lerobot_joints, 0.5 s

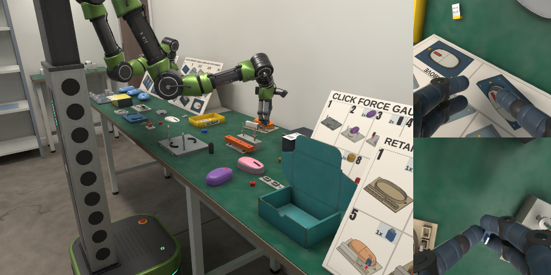R joints 28 14 89 34 -82 124, 557 -404 95, -1 1 -100, -86 -51 1, 0, tips 0 -8 145, 12 7 146, -12 9 147. L joints 14 9 104 -12 -112 -94, 508 282 132, 13 -46 -88, -23 85 -48, 28, tips 0 23 145, 12 -22 146, -12 -22 146. Torso joints 687. Base. Camera -295 -1385 505, 47 81 -35, 85 -52 -5
{"right_j1.pos": 27.9, "right_j2.pos": 14.3, "right_j3.pos": 89.5, "right_j4.pos": 33.6, "right_j5.pos": -82.3, "right_j6.pos": 123.7, "right_grip.pos": 0, "right_thumb_x.pos": 0.0, "right_thumb_y.pos": -7.6, "right_thumb_z.pos": 145.4, "right_index_x.pos": 11.5, "right_index_y.pos": 6.7, "right_index_z.pos": 146.1, "right_middle_x.pos": -11.5, "right_middle_y.pos": 9.5, "right_middle_z.pos": 147.0, "left_j1.pos": 14.2, "left_j2.pos": 8.8, "left_j3.pos": 104.1, "left_j4.pos": -12.2, "left_j5.pos": -112.1, "left_j6.pos": -93.7, "left_grip.pos": 22, "left_thumb_x.pos": 0.0, "left_thumb_y.pos": 22.9, "left_thumb_z.pos": 145.0, "left_index_x.pos": 11.5, "left_index_y.pos": -22.0, "left_index_z.pos": 146.4, "left_middle_x.pos": -11.5, "left_middle_y.pos": -22.0, "left_middle_z.pos": 146.4, "t1.pos": 686.8, "forward.pos": 0.0, "left.pos": 0.0, "turn_left.pos": 0.0}

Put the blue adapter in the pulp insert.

{"right_j1.pos": 20.1, "right_j2.pos": 10.5, "right_j3.pos": 91.4, "right_j4.pos": 31.3, "right_j5.pos": -76.6, "right_j6.pos": 128.0, "right_grip.pos": 0, "right_thumb_x.pos": 0.0, "right_thumb_y.pos": -2.8, "right_thumb_z.pos": 143.6, "right_index_x.pos": 11.5, "right_index_y.pos": 5.7, "right_index_z.pos": 146.1, "right_middle_x.pos": -11.5, "right_middle_y.pos": 3.2, "right_middle_z.pos": 144.5, "left_j1.pos": 14.2, "left_j2.pos": 8.8, "left_j3.pos": 104.1, "left_j4.pos": -12.1, "left_j5.pos": -112.1, "left_j6.pos": -93.7, "left_grip.pos": 22, "left_thumb_x.pos": 0.0, "left_thumb_y.pos": 23.1, "left_thumb_z.pos": 145.0, "left_index_x.pos": 11.5, "left_index_y.pos": -22.3, "left_index_z.pos": 146.5, "left_middle_x.pos": -11.5, "left_middle_y.pos": -22.3, "left_middle_z.pos": 146.5, "t1.pos": 686.9, "forward.pos": 0.1, "left.pos": 0.1, "turn_left.pos": 0.0}
